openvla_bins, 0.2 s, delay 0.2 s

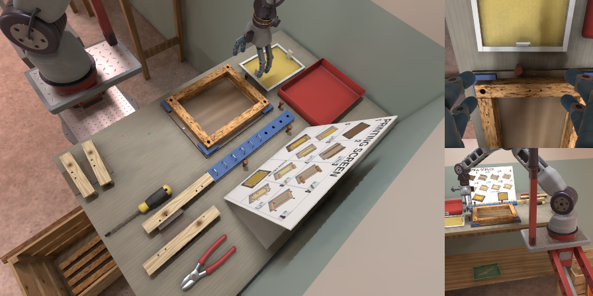R 105 -320 803, -10 43 90, 65 71 -27, 109, tips 18 -61 147, 18 64 147, -18 64 147, -18 -65 147. Base. Camera 1505, 10 -43 -90

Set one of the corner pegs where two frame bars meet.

127 131 132 128 128 128 172 128 131 128 128 122 128 128 122 128 128 134 128 128 128 128
